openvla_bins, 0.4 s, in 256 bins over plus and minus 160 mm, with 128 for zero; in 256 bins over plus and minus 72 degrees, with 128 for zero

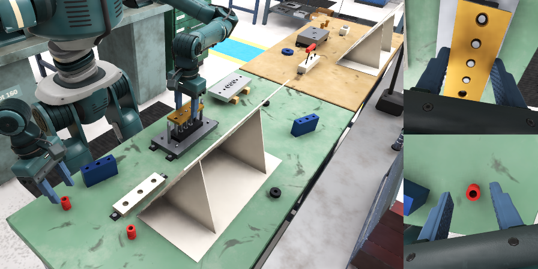R -333 132 730, 23 80 55, -25 60 -76, 46. L -48 -75 950, -4 77 64, -79 -42 45, 50. Base. Camera 644, 5 -77 -63

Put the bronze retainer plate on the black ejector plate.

128 128 128 128 128 128 106 127 140 138 128 128 128 83 128 128 128
